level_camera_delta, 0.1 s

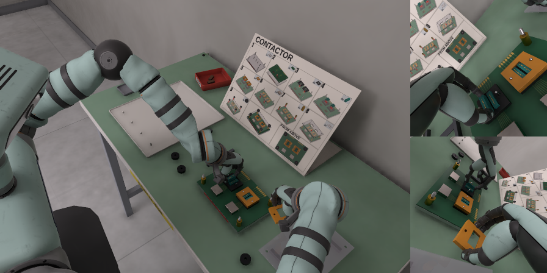R 194 708 441, 0 100 0, -28 0 96, 38, tips 12 14 104, 18 64 105, 4 65 106. L 76 744 584, 0 100 0, -82 -1 -57, 15, tips 13 -20 104, 13 -57 105, 6 -38 52. Base. Camera 1647, 0 70 71, 100 0 0

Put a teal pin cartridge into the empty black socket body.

R500500500500500500485t504528492i500481496m499489497 L500501499500499500485t501488497i501511497m500500500 B500500500
